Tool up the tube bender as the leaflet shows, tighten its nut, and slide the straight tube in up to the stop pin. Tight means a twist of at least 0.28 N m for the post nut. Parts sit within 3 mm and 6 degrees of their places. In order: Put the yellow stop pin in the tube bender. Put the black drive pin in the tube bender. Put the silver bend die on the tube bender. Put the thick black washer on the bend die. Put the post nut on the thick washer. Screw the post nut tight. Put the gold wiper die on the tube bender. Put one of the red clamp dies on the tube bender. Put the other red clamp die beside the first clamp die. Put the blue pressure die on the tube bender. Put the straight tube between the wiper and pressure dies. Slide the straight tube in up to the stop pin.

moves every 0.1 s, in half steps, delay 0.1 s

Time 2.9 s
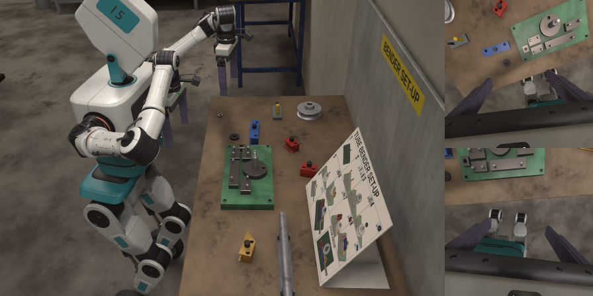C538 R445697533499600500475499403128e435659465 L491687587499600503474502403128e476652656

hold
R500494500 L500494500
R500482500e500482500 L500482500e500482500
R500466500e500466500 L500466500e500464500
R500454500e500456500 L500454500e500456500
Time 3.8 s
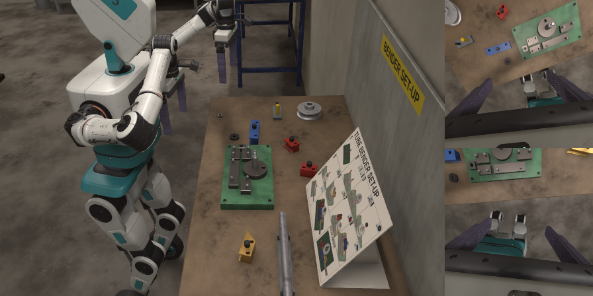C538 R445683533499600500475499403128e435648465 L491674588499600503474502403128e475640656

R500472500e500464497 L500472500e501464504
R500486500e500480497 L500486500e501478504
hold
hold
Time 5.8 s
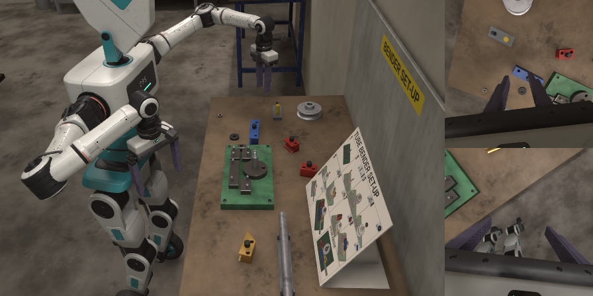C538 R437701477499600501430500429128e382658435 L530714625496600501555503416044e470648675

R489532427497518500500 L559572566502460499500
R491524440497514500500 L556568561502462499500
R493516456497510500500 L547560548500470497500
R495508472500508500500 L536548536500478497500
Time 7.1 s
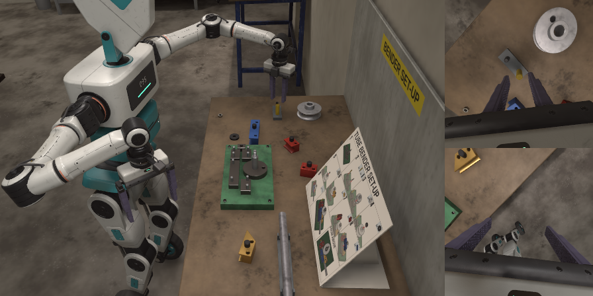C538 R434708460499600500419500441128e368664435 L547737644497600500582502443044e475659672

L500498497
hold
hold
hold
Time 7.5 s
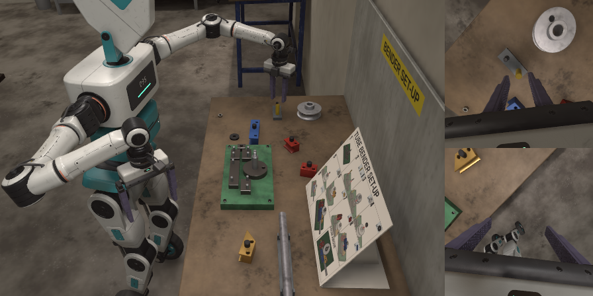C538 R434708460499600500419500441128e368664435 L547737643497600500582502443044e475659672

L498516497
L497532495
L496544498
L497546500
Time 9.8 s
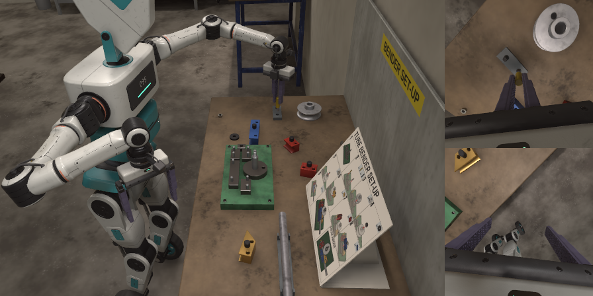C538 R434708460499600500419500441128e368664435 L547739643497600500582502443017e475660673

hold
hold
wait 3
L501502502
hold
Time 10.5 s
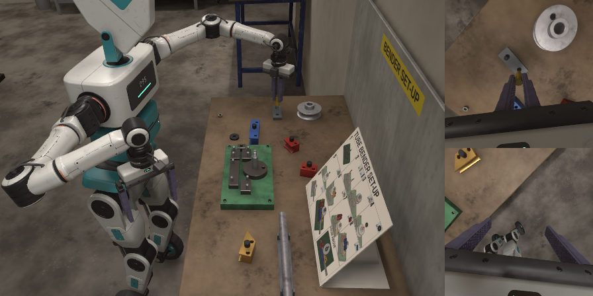C538 R434708460499600500419500441128e368664435 L546737643497600500582503443017e475659673

hold
hold
L498482497
L492466489
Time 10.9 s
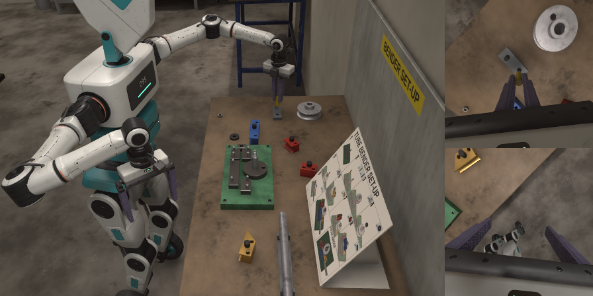C538 R434708460499600500419500441128e368664435 L546737643497600500582503443017e475660673

L478466459
L461476429e496480501
L445486414e497482500
L439492408e499490498
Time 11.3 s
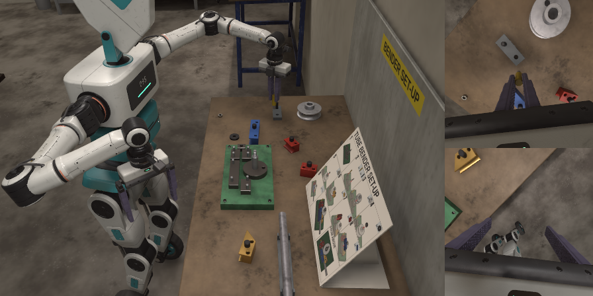C538 R434708460499600500419500441128e368664435 L540731632498600501582502443017e474656674

L440494406e505488489
L443492403
L442490402
L439490401
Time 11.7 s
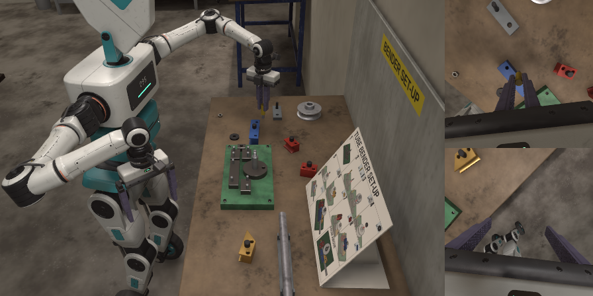C538 R434708460499600500419499441128e368664435 L527730611497600501582502443017e475653671

L436490401
L436490401e522482452
L439492408e521482448
L447496420e518484450
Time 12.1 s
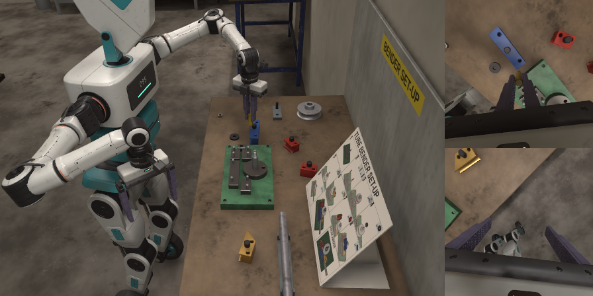C538 R434708460499600500419500441128e368664435 L513728590497600501582503443017e480650661

L459512433e516492457
L473526448
L485530469
L493524487
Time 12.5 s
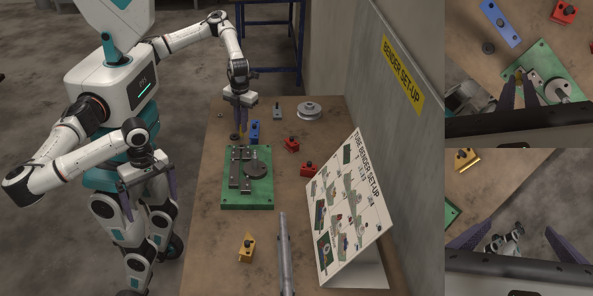C538 R434708460499600500419500441128e368664435 L505731576497600501582503443017e484648651

L498514497
hold
hold
hold
L498508501
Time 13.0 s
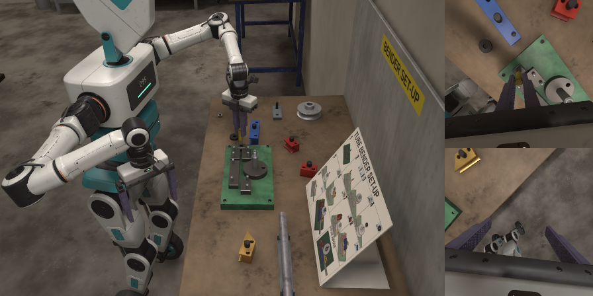C538 R434708460499600500419500441128e368664435 L504734575497600500582502443017e485650649

L497516500
L497522500
L500522500
L500522500
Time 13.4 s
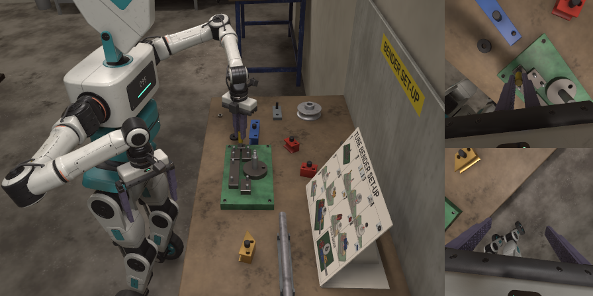C538 R434708460499600500419500441128e368664435 L504737575498600500582502443017e485652649

L497524500498500501500
L497518500
L497512500
L497506500
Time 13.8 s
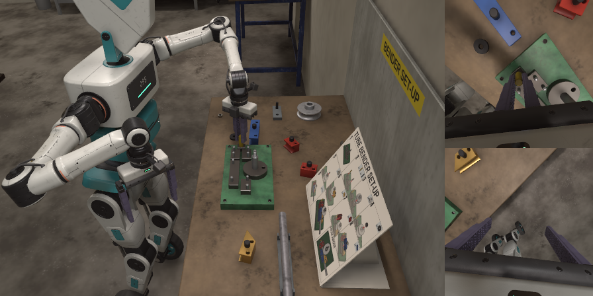C538 R434708460499600500419500441128e368664435 L504741575498600500582502443017e485654649

hold
hold
L497506500501500502515
L497506500501500502513
hold
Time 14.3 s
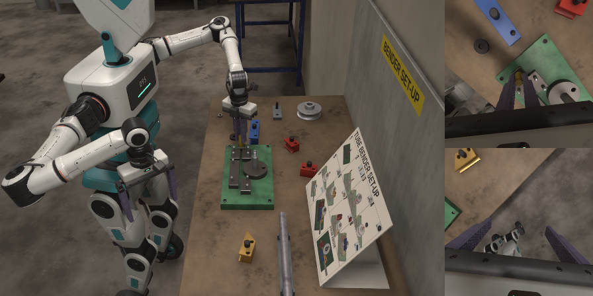C538 R434708460499600500419500441128e368664435 L504742575498600500582502443019e486654648

hold
L499488498
R500500500 L499468498
L500444497
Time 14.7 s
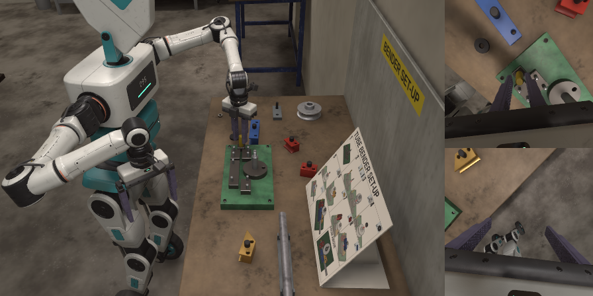C538 R434708460499600500419500441128e368664435 L504741575497600500582503443030e486654648

L500420497
L499414498
L500422500e488462504
L501440502500500500500e490468503
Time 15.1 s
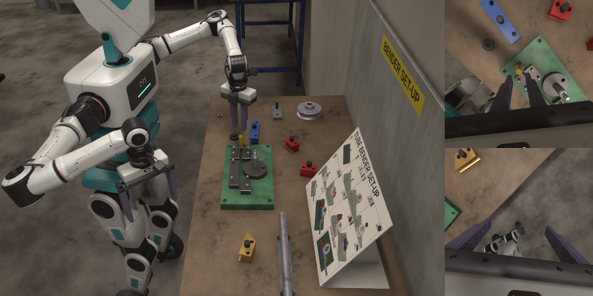C538 R434708460499600500419500441128e368664435 L504724575497600500582502443030e484647649

L502460499
L502478499
L502492499
hold
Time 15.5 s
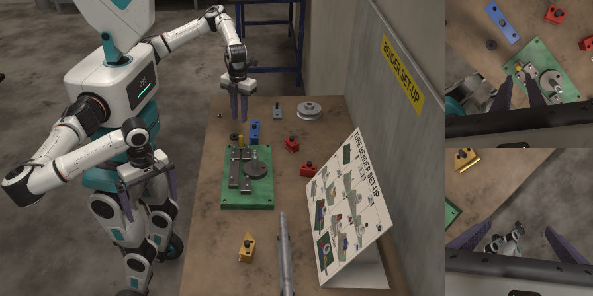C538 R434708460499600500419500441128e368664435 L504716575497600500582502443030e482643650

hold
B500500497
L500500500 B500500487
B500500473
R499500498 B500500459
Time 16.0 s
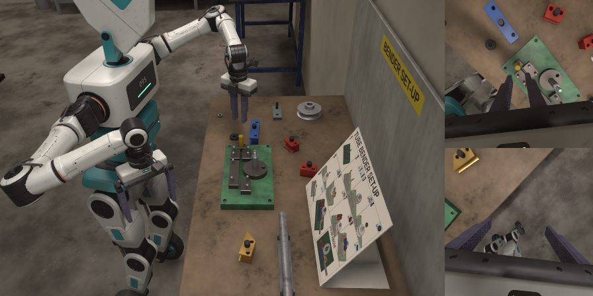C538 R433708459499600500418499442128e366664435 L504716573497600500581502442030e483643648

L500500497 B500500447
R497500500 L500500497500502500500 B500500438
R497500500 L499500498 B500500432
B500500429
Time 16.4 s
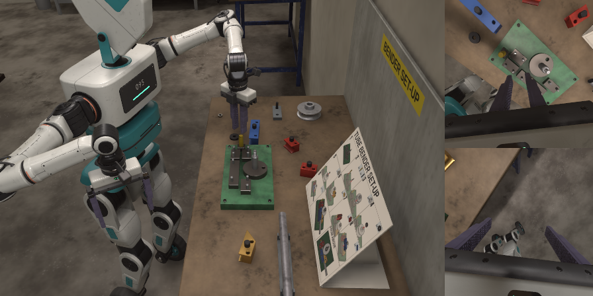C538 R414708453499600500411500455128e345664440 L503716554497600500571502429030e494643631

B500500428
R500500500 B500500431
B500500436
L500500500 B500500444
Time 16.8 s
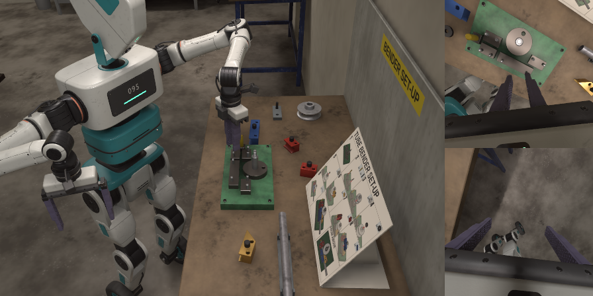C538 R387708449500600500403500476128e316664451 L495716529497600501554502416030e504643606

B500500455
B500500467
R503500500 L501500502 B500500481
B503500494
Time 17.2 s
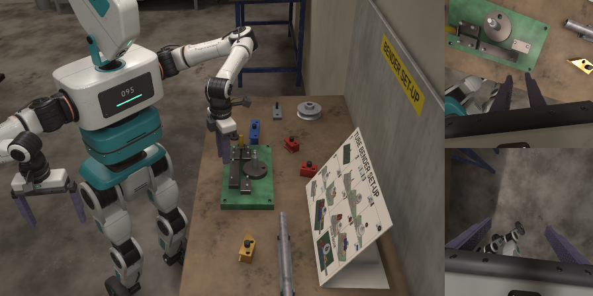C538 R369708450500600501401500490128e300664462 L488716513498600501541502409030e507643588

R503500500 L502500503 B513500500
B528500501
B542500500
B551500500
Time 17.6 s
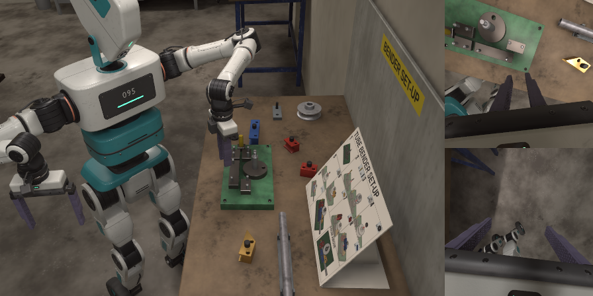C538 R372708446500600500400500491128e303664459 L491716509498600501540502408030e511643583

B553500500
R500500500 L500500500 B549500500
L498500501500498500500 B538500500
B524500500
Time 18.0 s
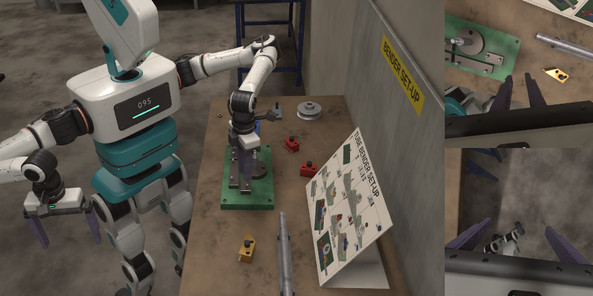C538 R388708429499600501400499491128e318664442 L507716492497600501540502408030e527643567

B508500501
B499500508
B497500521
B499500535
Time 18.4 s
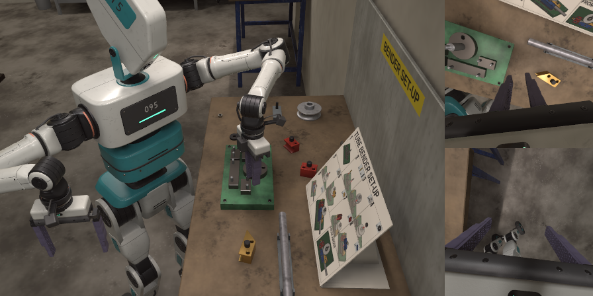C538 R393708425499600501400499490128e323664437 L511716488497600501542502409030e531643564

R506500498 L504502499 B501500546
B501500556
B501500564
L500498503 B500500570
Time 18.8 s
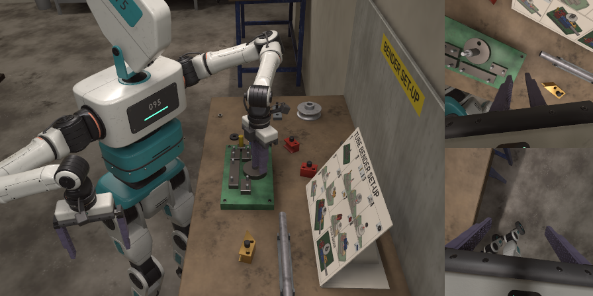C538 R410708424499600501403500477128e339664427 L519716503497600501554502416030e528643581

L501500502 B500500573
R501500502 B500500574
B500500573
B500500569
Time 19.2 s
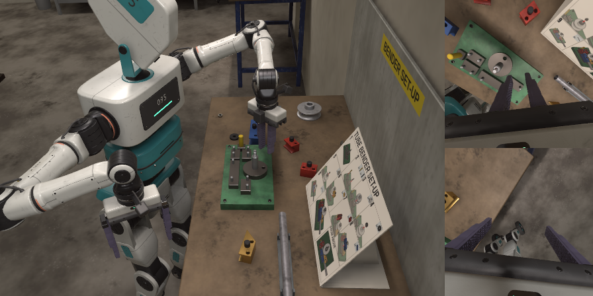C538 R437708428499600500410499456128e368664415 L526716529497600500571502429030e517643607

B500500562
R499500498 B500500553
B500500543
B500500532
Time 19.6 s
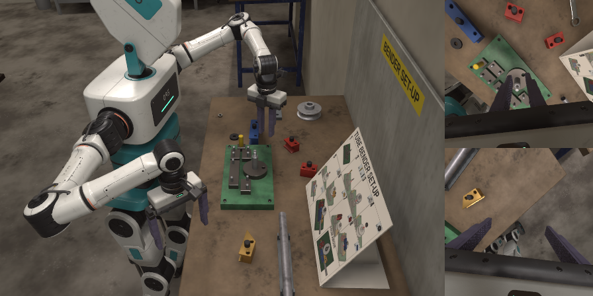C538 R460708436499600500420499439128e394664410 L527716552497600499583502444030e504643627

R499500498 L499500498 B500500519
hold
R498500497 L500500497
R499500498
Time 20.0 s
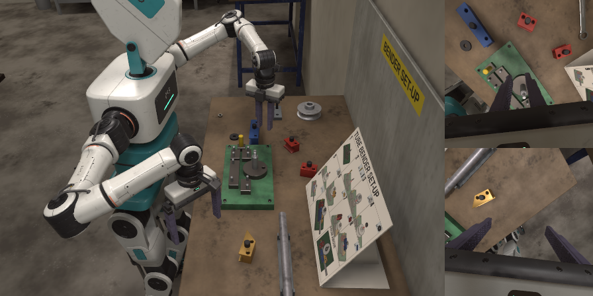C538 R467708440499600500425499434128e403664409 L527716560497600499587502450030e499643633

hold
L500500500
hold
hold
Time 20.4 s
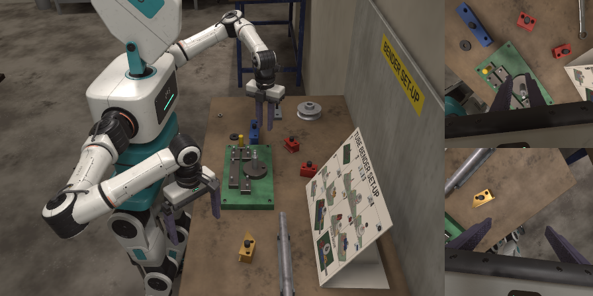C538 R467708439499600500424500435128e402664409 L527716560497600500586502450030e499643632

L506506518500490500506
L511510539500478500500
L516514567500462500500
L518516590500450500500
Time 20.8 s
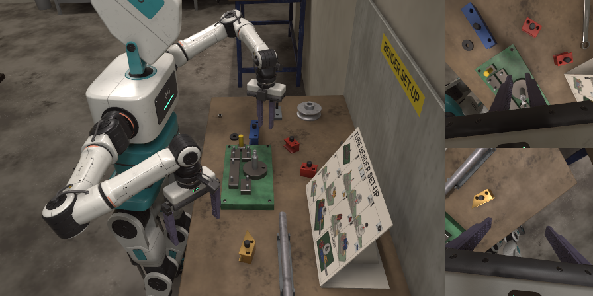C538 R467708439499600500424500435128e403664409 L529718566497600499592502460030e498644636

L519520609500442500500
L521524618500438500500e452518577
L523528614501436502500e453518565
L524530609503436500500e458522555
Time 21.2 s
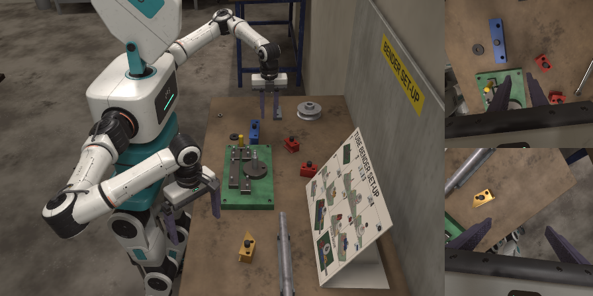C538 R467708439499600500424500435128e403664409 L534722591498600497600502504036e489648652

L524530609502436499500e457526550
L522528610502436499500e458524545
L525528610500436500500e462522537
L528530611501436502500
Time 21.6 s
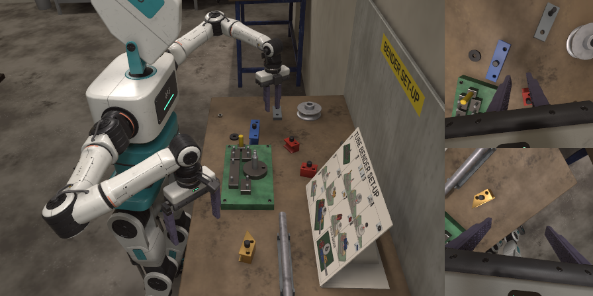C538 R467708439499600500424500435128e403664409 L538729617499600497586502551036e480653664

L527528613503436500500
L524526613502436499500
L520522611502438499500
L517522606502442499500
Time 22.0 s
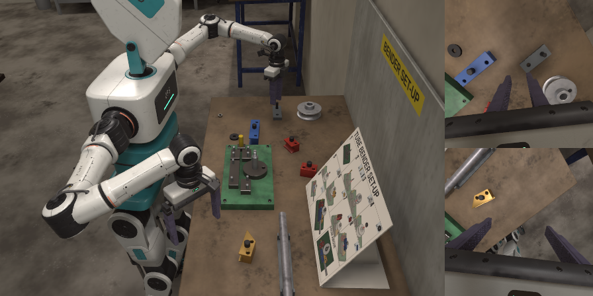C538 R467708439499600500424500435128e402664409 L543735643500600497551503586036e473658669

L514522588502452499500
L510522569502464499500
L509522540502478499500
L507522517502490499500
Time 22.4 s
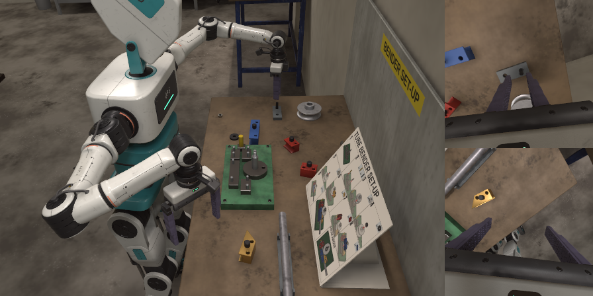C538 R467708439499600500424500435128e402664409 L545740661501600497520503598036e471661671

L503512505e505494497
L501504502500500500500
hold
hold
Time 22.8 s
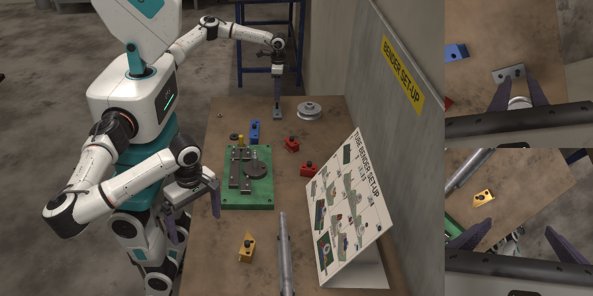C538 R467708439499600500424500435128e403664409 L545742662501600497517503598036e472660671

L497514495
L495530494
L498540497
L500542500
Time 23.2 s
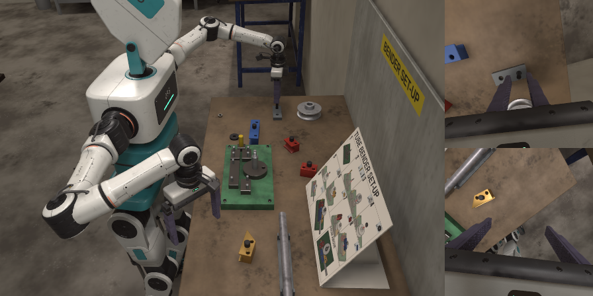C538 R467708439499600500424500435128e403664409 L545746662501600497518502598036e472661671

L501534502
L501524502
L500514500
hold
